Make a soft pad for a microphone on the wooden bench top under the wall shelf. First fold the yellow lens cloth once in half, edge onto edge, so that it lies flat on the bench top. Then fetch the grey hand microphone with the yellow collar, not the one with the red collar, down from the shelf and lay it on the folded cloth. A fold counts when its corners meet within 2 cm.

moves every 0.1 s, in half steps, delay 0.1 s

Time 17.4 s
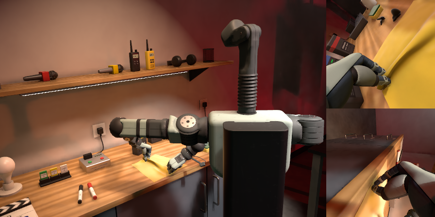C516 R501666541458578546424497435000t513533603i514544604m505538552r492536547e604601534 L469665581501600501424502435000t512469606i518459605m503461606r490462602e450590504

hold
Lt501484495i499505498
hold
R507504505
R508498506e502502501
R510494507e503500502
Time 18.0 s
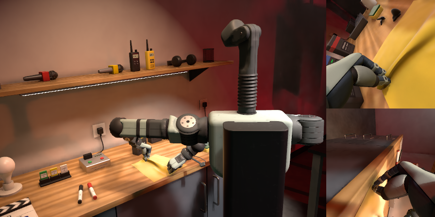C516 R502666541458578546424498435000t513534602i514544604m505538552r492536547e605601534 L469665581502600501424502435000t512469606i518460605m504461606r490462602e450590504

R505494503e502498501
Re500498500
Rt499497502i499503502m500499510r500498509
Rt500500502i500500502
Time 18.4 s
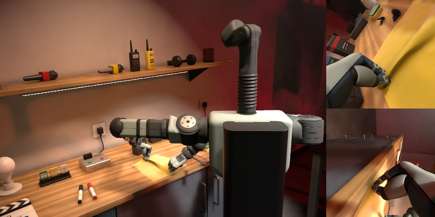C516 R503665542458579546424498435000t513533603i514543604m505538552r492536547e605601535 L469665581502600501424502435000t512469606i518460605m504461606r490462602e450591504

Ri500499501
Rt500504500i501495499
R502500501t500505500i501495498
R501500503t500506500i501495499
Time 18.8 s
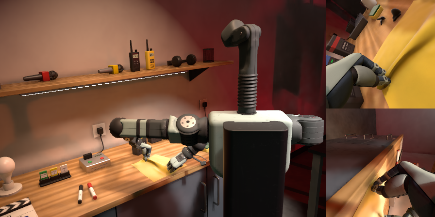C516 R503665542458579546424498435000t513533605i514543606m505536562r492534556e605601535 L469665581502600501424502435000t512469606i518460605m504461606r490462602e450591504

Rt500506500
R500500500t500508499i500497499
Ri500495499
Rt501510498
